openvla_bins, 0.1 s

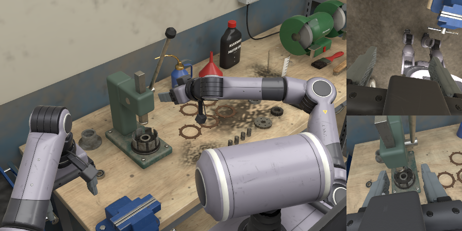R -8 -71 1330, -55 2 83, 76 -41 51, 58. L -218 180 894, 3 80 60, 76 -41 51, 94. Camera 1049, -3 -80 -60

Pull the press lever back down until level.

134 114 116 135 125 132 183 128 128 128 128 128 128 255
